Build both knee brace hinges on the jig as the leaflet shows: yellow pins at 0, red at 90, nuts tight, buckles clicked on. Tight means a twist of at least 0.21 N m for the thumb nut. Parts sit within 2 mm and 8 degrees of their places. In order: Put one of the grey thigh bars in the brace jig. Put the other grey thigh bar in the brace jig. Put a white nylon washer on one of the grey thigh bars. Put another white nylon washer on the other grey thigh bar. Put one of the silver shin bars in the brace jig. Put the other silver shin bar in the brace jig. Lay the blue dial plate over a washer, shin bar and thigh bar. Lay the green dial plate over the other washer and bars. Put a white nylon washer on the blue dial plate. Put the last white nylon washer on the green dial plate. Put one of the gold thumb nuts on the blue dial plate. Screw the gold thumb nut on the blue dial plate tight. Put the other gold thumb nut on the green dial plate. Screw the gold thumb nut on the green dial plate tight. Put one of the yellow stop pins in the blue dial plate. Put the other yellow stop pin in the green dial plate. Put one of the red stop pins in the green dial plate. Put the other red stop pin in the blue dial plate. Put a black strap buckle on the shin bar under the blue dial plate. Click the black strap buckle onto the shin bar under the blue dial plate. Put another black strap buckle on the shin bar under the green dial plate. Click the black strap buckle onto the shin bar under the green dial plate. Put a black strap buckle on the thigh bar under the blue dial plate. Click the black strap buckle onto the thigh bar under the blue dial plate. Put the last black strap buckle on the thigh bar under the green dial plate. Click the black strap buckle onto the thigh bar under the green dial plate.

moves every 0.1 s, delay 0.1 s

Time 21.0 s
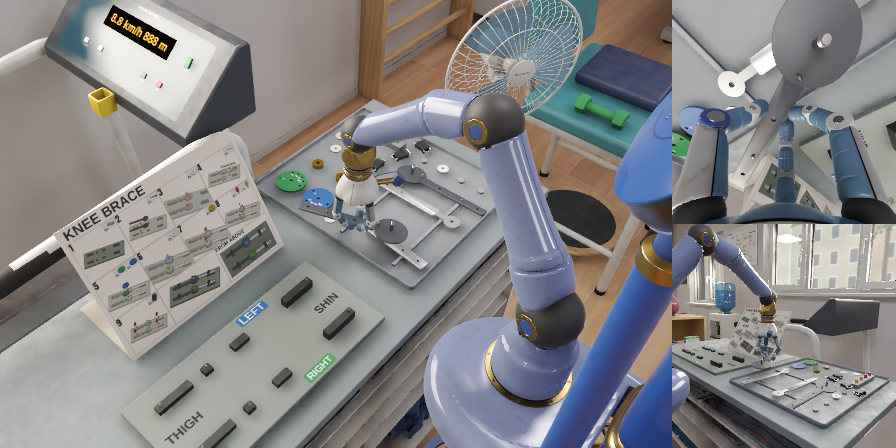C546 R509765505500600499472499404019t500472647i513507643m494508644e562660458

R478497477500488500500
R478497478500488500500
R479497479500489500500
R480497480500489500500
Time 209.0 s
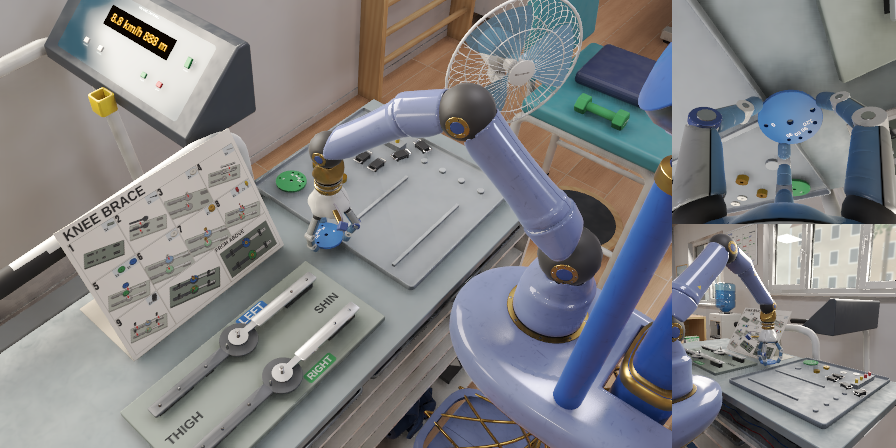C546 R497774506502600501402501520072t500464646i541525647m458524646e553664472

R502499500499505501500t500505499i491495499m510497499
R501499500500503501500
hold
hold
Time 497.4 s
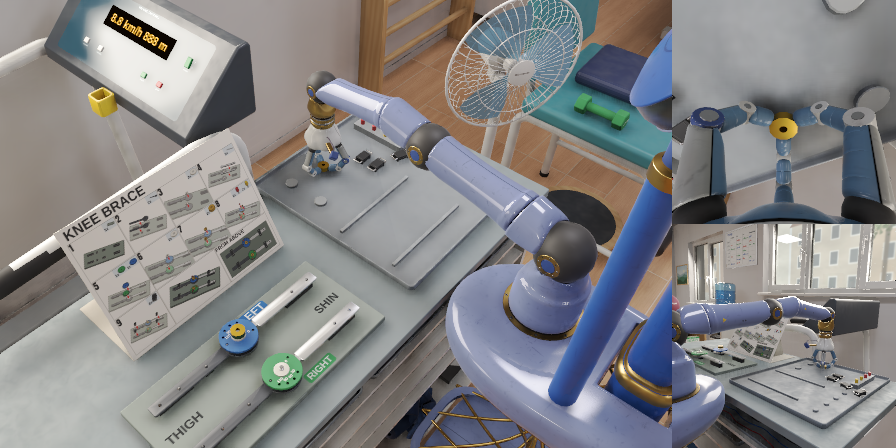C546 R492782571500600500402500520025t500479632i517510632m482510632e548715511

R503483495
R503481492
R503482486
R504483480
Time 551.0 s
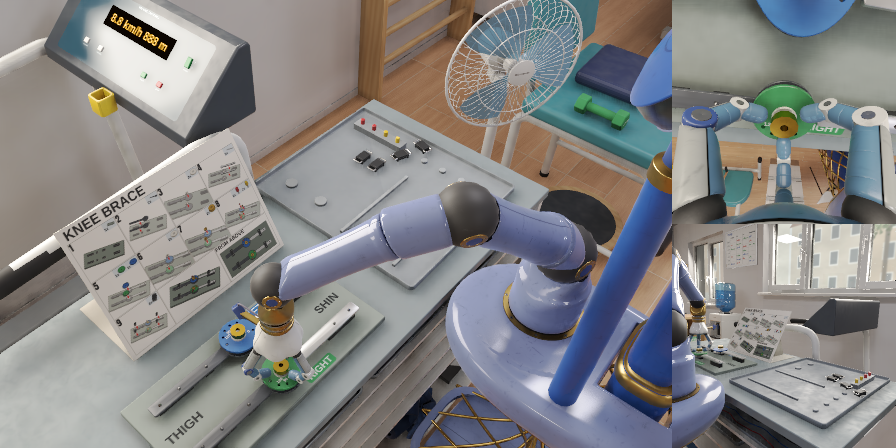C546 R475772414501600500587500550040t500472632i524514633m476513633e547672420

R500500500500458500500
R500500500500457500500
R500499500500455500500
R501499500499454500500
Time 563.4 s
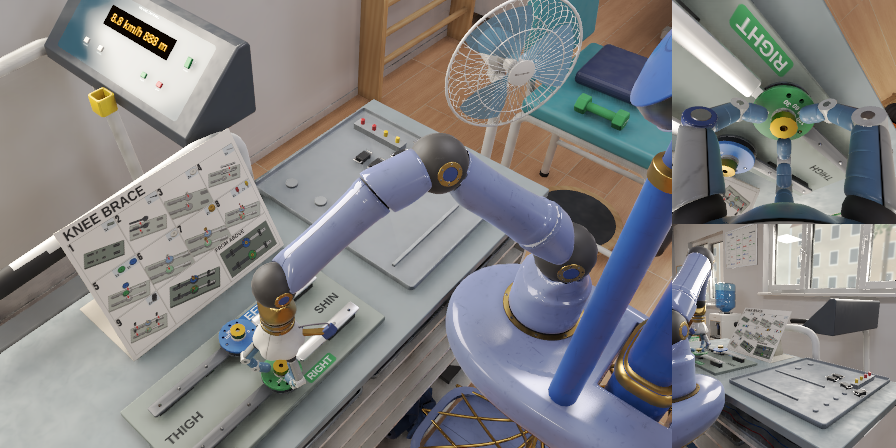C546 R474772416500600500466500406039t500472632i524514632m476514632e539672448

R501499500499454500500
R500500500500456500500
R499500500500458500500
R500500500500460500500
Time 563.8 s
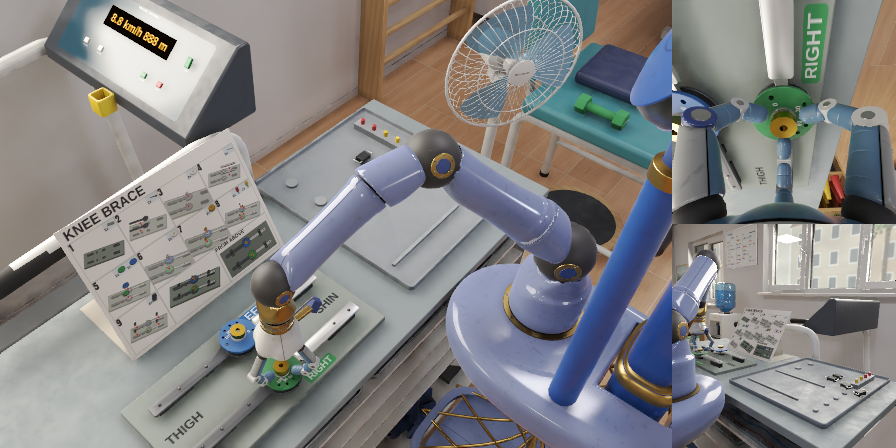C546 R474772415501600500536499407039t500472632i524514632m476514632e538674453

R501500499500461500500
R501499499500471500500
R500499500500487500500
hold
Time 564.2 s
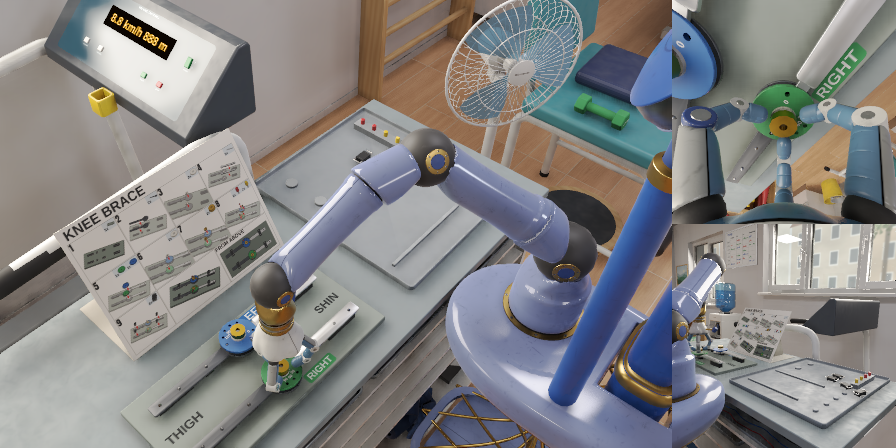C546 R474771414501600500579499439039t500472632i524514632m476514632e537676457

hold
Rt500503500i499499500m501499500
Rt500505499i496498498m504497498
Rt500506500i496498500m504498500
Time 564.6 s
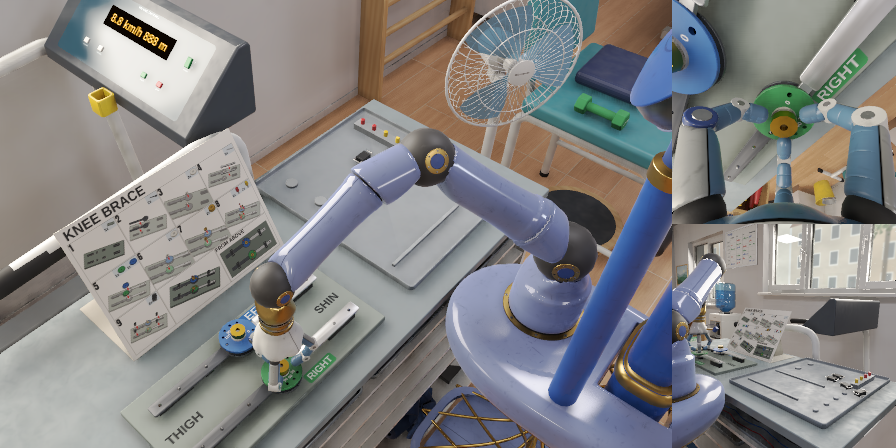C546 R474771415501600500581499441037t500473632i523513632m477514632e536676457

Ri496498500m504498500
Ri497498501m503498501
Rt500502501i496498501m504498501
Rt500498500i496498500m504498500
Rt500499499i499499499m501499499
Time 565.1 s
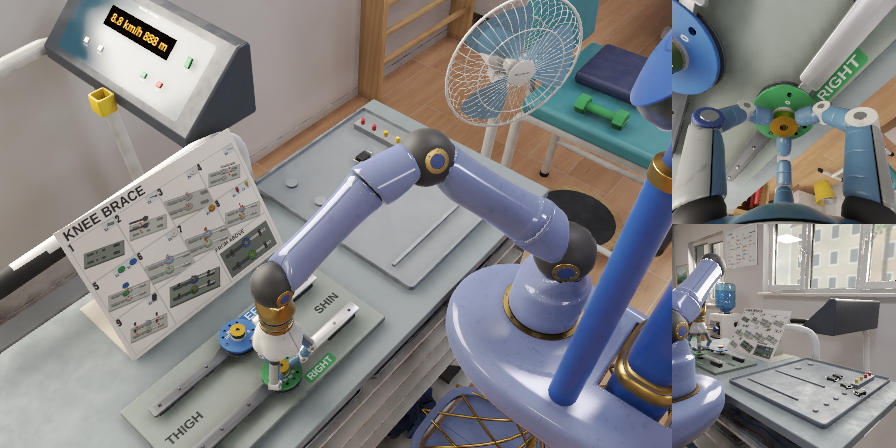C546 R474771415501600500580500441026t500478633i518511633m482511633e536676457

Rt500502498i497498497m503498497
Rt500505498i494497496m506497496
Rt500505498i493496496m507496496
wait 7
R500500500500512500500
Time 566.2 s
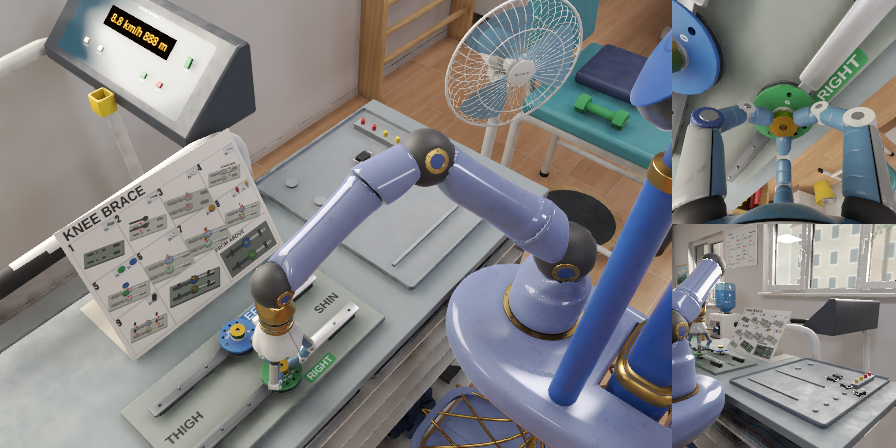C546 R474771415501600500580500441024t500479632i517510632m483510632e536676457

R500500500500525500500
R500500500500531500500
R500500500500533500500
R500499500500534500500
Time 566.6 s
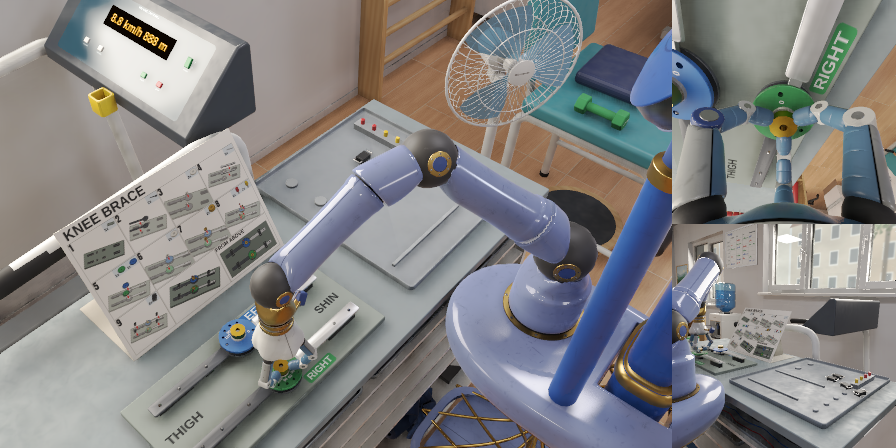C546 R474772415501600500554500416024t500479632i518509632m483510632e537675455

R500500500500535500500
R500500500500536500500
R500499500500537500500
R500499501500538500500i493498497
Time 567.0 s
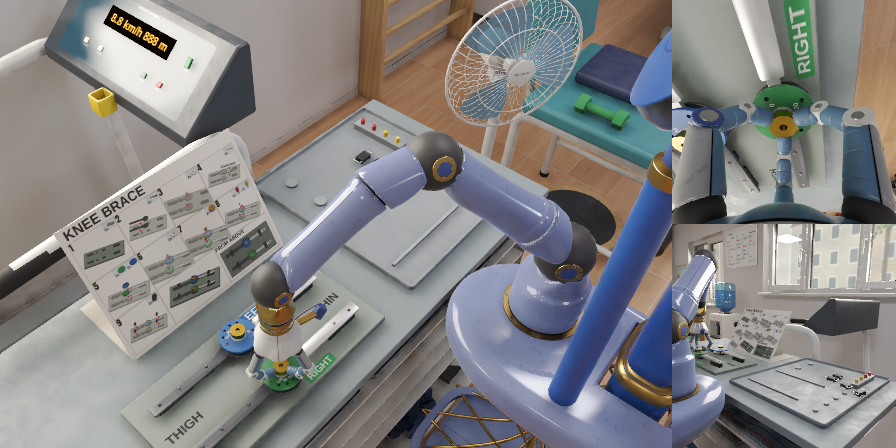C546 R474772415500600500502500400024t500479632i518509632m483510632e538673451

R501499501500539500500
R501499500500540500500
R501499500500540500500
R500499500500541500500
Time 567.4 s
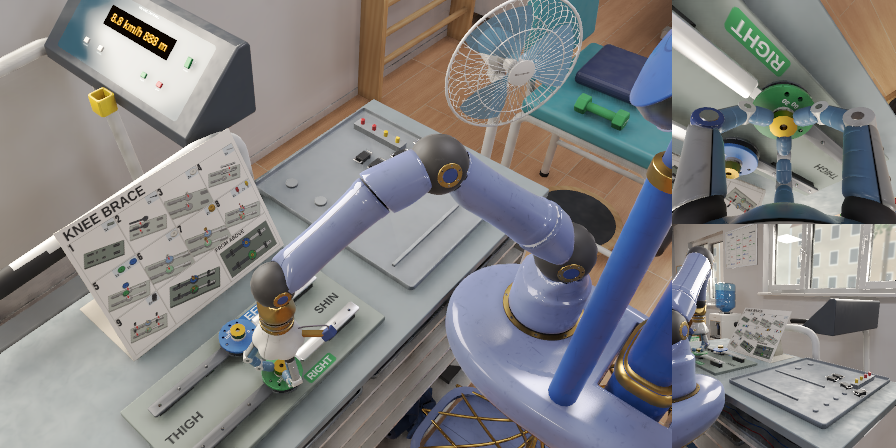C546 R474771416500600499446500416024t500479632i517510632m483510632e540671447

R500499500500542500500
R500499500500542500500
R500499500500542500500
R500499500500542500500
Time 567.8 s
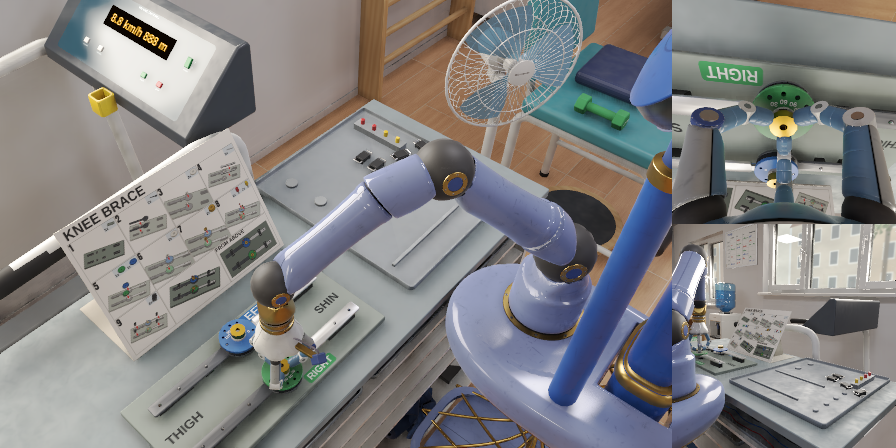C546 R475771417500600499406500465024t500479632i518509632m483510632e541670442

R500499500500543500500
R500499499500543500500
R500499499500543500500
R501500499500543500500i492500496m504495497
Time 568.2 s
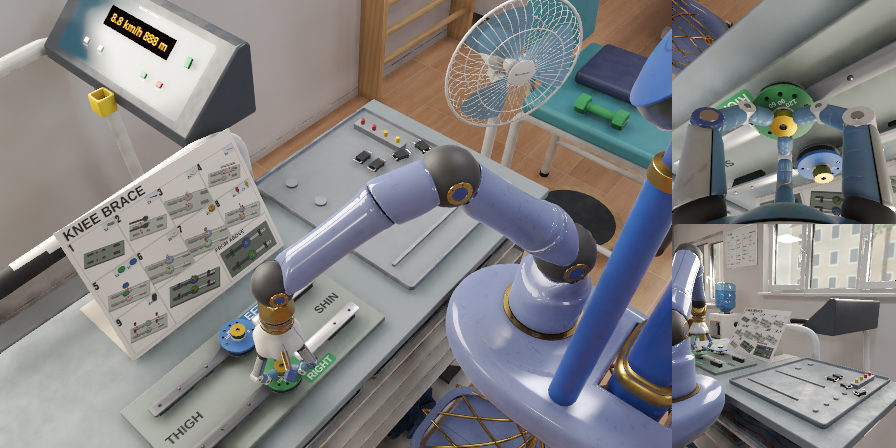C546 R475771417500600499404500529025t500479632i518508632m484511632e543669438

R501500499501542500500
R501500500501542499500m503491496
R501500500500542500500
R501500500500542500500
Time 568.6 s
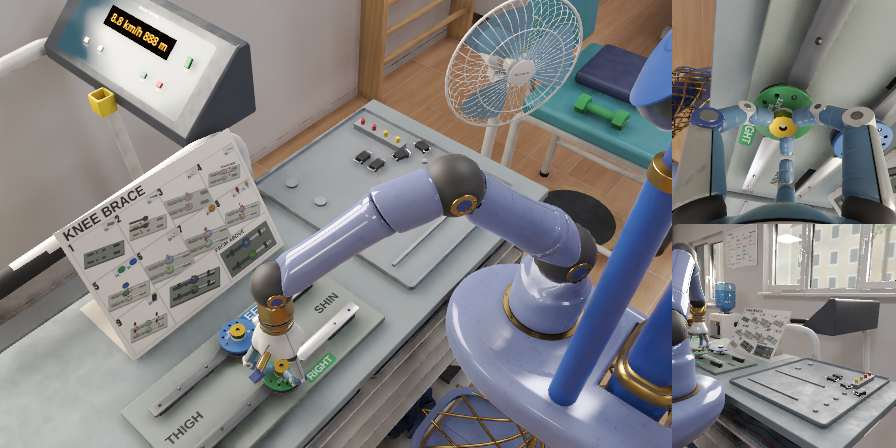C546 R476771416500600500441500580025t500479632i517508631m484514632e544670433

R501500500500540500500i493501498m503489496
R501500500500530500500
R501500500500519500500
R501500500500514500500
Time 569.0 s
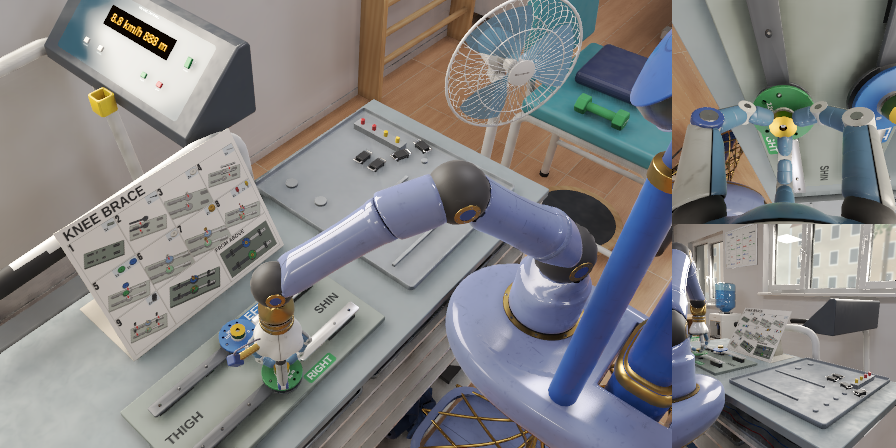C546 R476771416500600500487500599025t500479632i517509632m483511632e545670429

R500500500500496500500
hold
hold
hold
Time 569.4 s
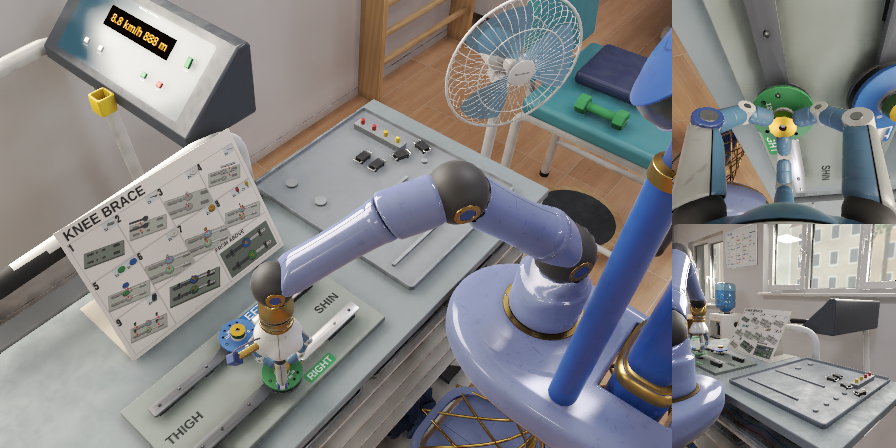C546 R476771416500600500486500599025t500479632i517509632m482510632e545670429

hold
Rt500505497i492500496m507492495
Rt500508495i489498494m510490492
Ri488498494
hold
hold
Rm510489492
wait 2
R501499500500503500500
R501499500500505500500
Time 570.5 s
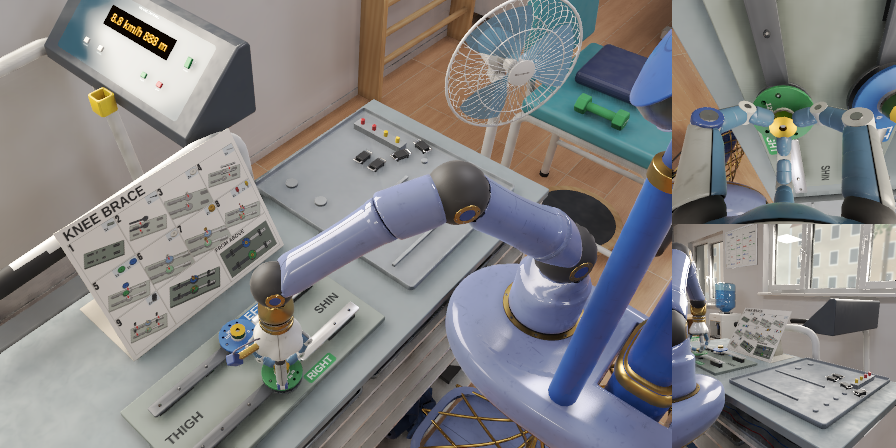C546 R476771416500600500486500599024t500479631i516509632m482510632e545670429

R500499500500505500500
R500499500500506500500
R500499500500506500500
R501500500500506500500
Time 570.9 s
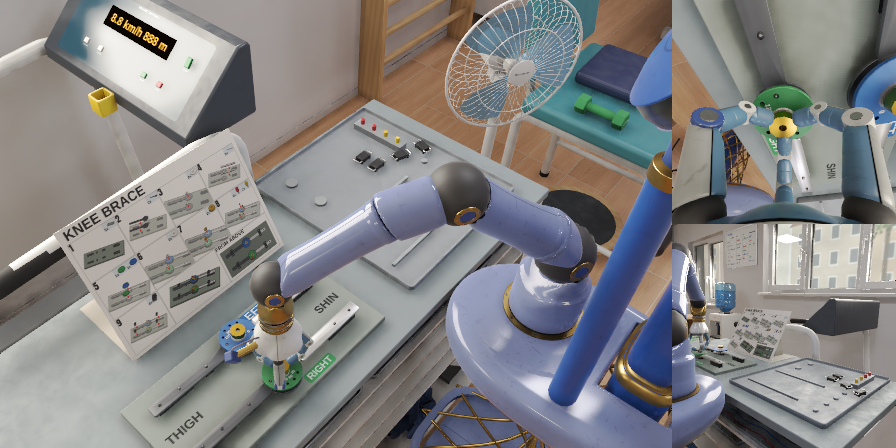C546 R476771416500600500494500600024t500479631i517509632m482511632e545670429

R501500500500506500500
R501500499500506500500
R501499500500506500500
R501499500500506500500i487500494
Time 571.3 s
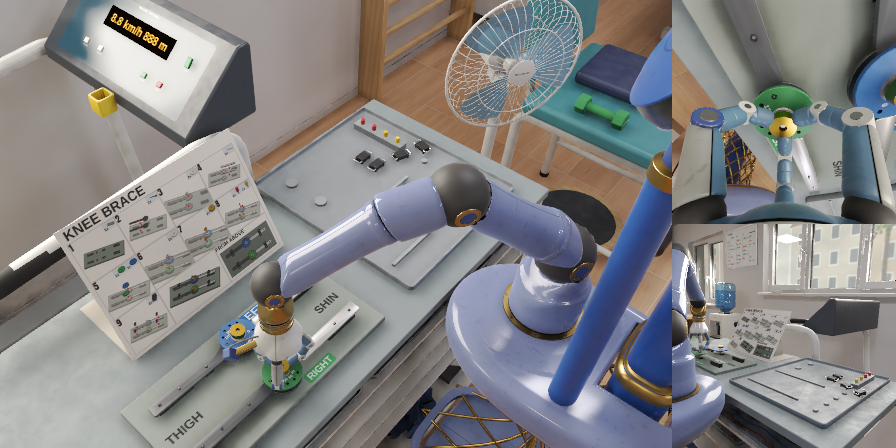C546 R476771415500600500502500600024t500479631i517509632m483511632e545670428

R500499500500505500500
R501499500500503500500
R501500500500503500500
Ri487501494m510486491
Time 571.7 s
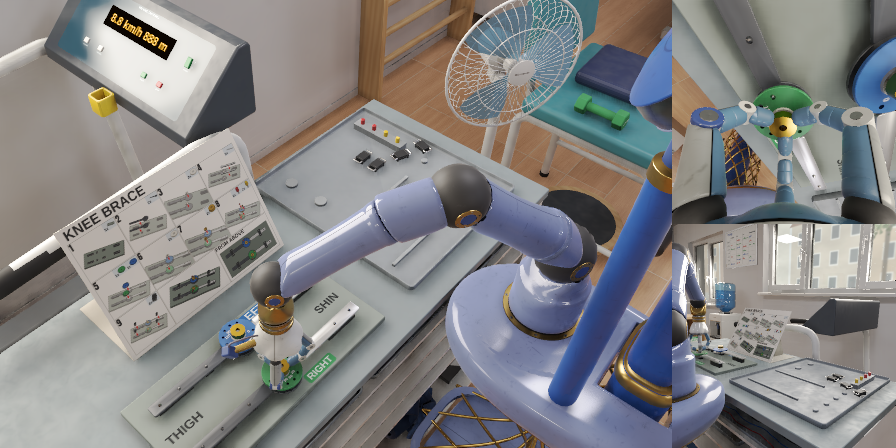C546 R476771415500600500507500600024t500479631i517509632m483512632e545670427

R501500500500502500500
R501500500500503500500
hold
R501500499500503500500
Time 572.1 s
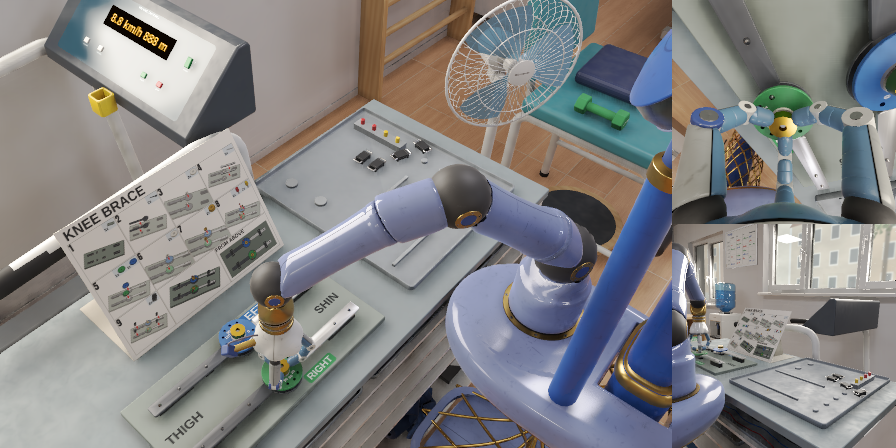C546 R476771415500600500509500600024t500479631i517509632m483512632e545670427

hold
R500500499499502500500i487502494m508486491
R500500499499503500500
R500500499500503500500
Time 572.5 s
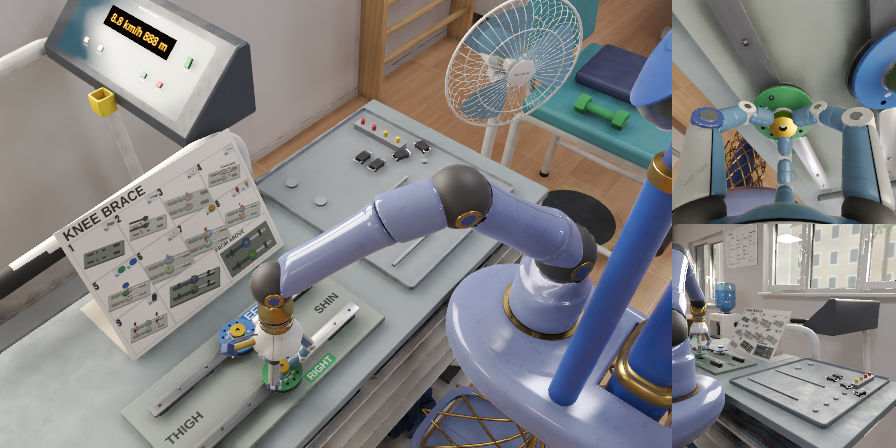C546 R476771415500600500512500599024t500479631i517509632m482512632e545670427

hold
R501500499500503500500
hold
R500500499500503500500i491497495m510485491
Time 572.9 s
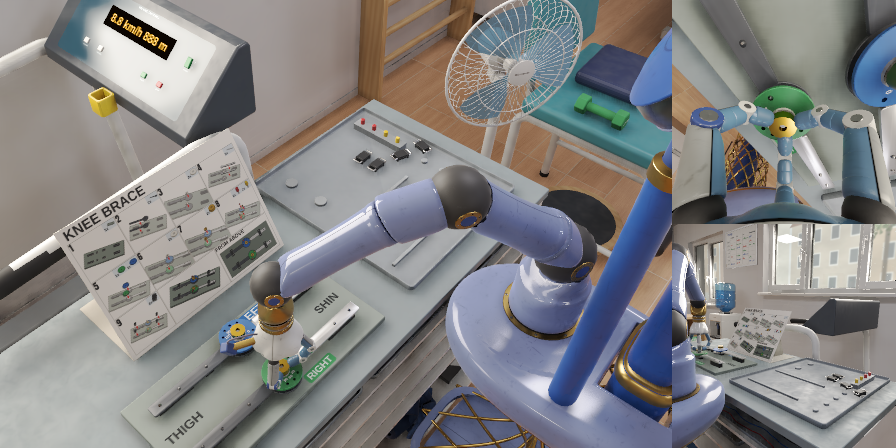C546 R476771415500600500515500599025t500479631i515513632m483512632e545670427

hold
R500500499500503500500m509486491
R500500499500504500500
R500500499500505500500
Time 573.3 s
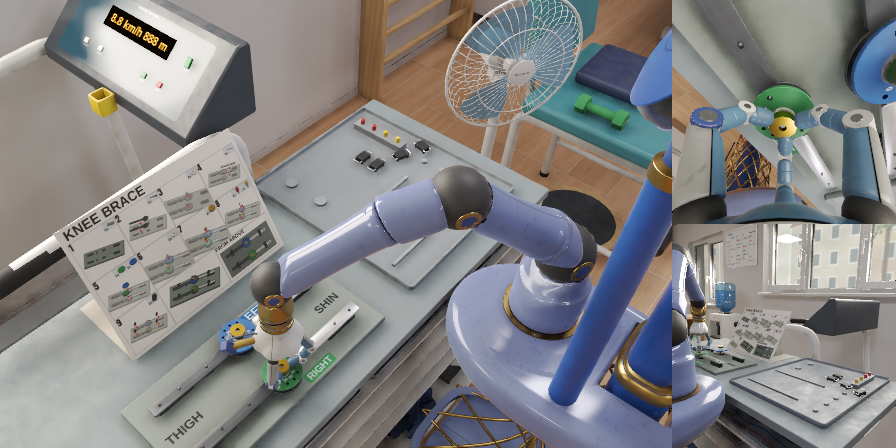C546 R476771415501600500518500598024t500479631i515512632m483511632e545670427

R500500499500506500500
R500500500500506500500
R500500500500505500500
hold
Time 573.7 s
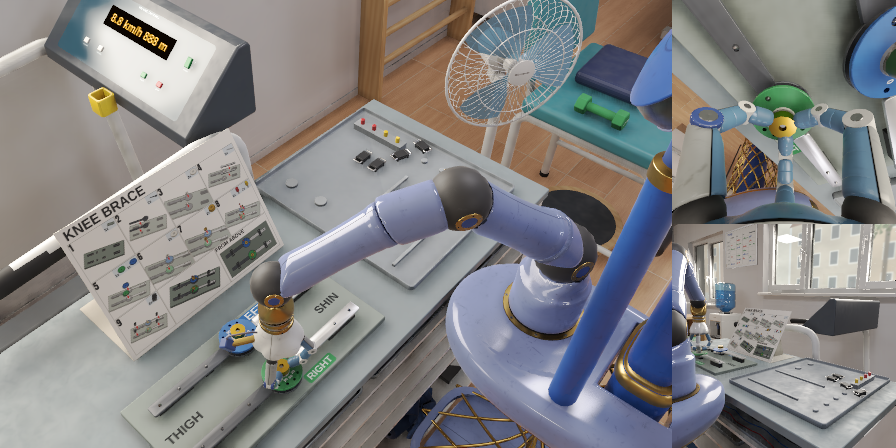C546 R476771415501600500525500597024t500479631i515511632m484512632e545670426

R500500499500503500500t500509495i491498496m508485492
R500500499500503500500
R500500499500503500500
hold
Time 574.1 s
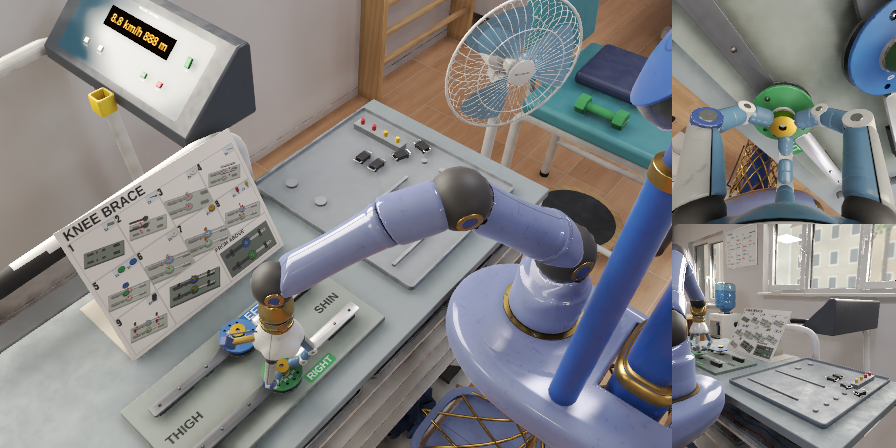C546 R476771415501600500528500596024t500479631i515512632m484512632e545670426

R500500499500502500500
R500500499500503500500
R499500499500503500500i491497495m508485491
R499500499500503500500
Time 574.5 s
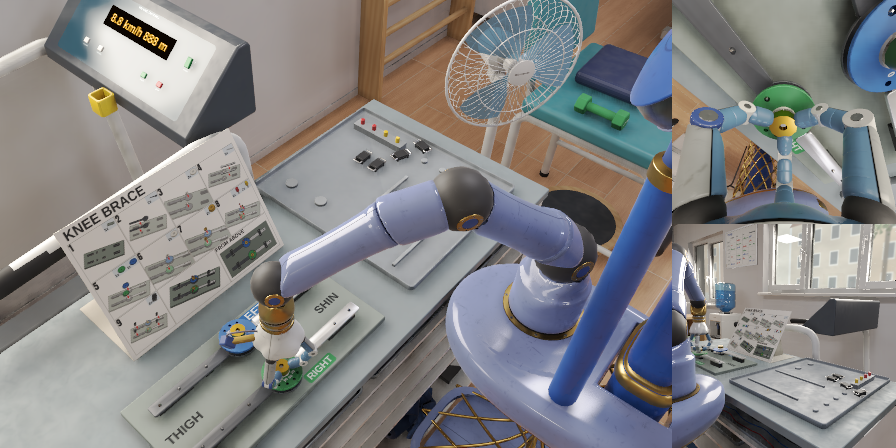C546 R476771415500600500530500595024t500479631i516512632m483509632e546670426

hold
R500500500500502500500
R499500500500504500500i490496494m510489492
R499500499500506500500
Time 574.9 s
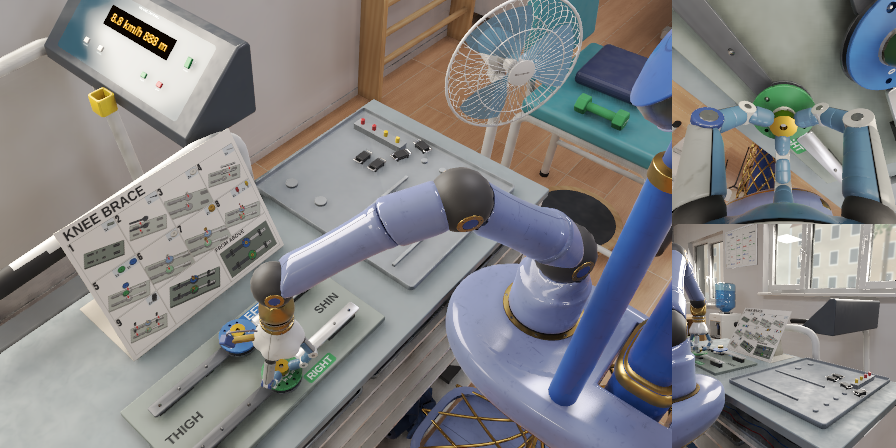C546 R476772415500600500533500594024t500479631i516511632m482508631e546670426

R499500499500506500500
R500500500500506500500
R500499500500506500500
R499499500500506500500
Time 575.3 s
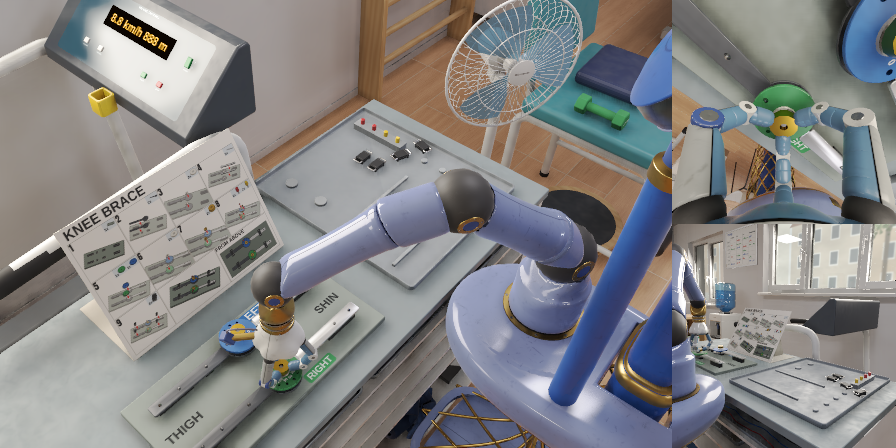C546 R476772415500600500541500591024t500480631i517510632m483508631e546670425

R499499500500506500500i489496494m509490492
R499499500500506500500
R499500500500505500500
hold
